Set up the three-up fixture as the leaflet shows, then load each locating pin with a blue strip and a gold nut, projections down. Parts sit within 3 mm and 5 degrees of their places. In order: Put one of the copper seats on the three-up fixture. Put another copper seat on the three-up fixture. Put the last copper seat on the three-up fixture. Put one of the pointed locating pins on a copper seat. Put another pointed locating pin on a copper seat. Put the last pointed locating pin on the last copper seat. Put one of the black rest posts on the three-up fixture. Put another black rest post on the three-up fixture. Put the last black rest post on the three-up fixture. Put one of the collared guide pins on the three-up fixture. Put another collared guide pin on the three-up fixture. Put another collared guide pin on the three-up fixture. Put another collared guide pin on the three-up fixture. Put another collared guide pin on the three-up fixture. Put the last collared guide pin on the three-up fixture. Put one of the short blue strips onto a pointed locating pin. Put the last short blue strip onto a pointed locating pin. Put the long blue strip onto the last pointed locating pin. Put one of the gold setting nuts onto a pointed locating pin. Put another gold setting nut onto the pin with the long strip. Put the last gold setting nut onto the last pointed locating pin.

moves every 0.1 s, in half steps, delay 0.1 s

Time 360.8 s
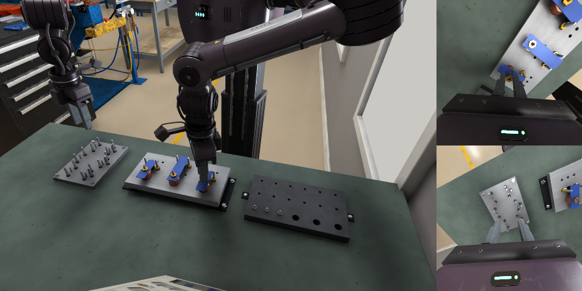C538 R402604410500600500584500446038e382504475 L488620374500600500474500597016e554518361

L501506502
L501504502
L504504503
L504506503
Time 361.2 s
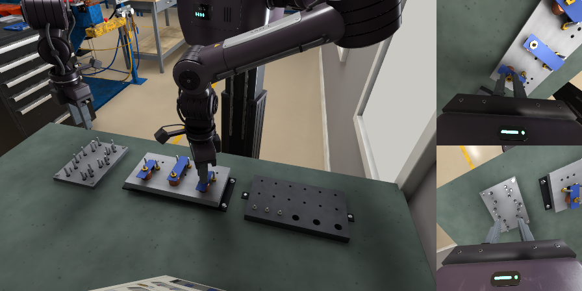C538 R402604410500600500584500446038e382504475 L488621374500600500474500597016e553519361

L503506501
L501506502
L501506502
L501506502
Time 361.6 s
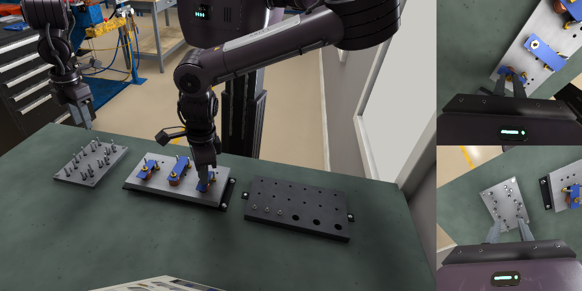C538 R402604410500600500584500446038e382504475 L488622374500600500475500597016e553520361

L502504504
L502504504
L503502501
L503502501
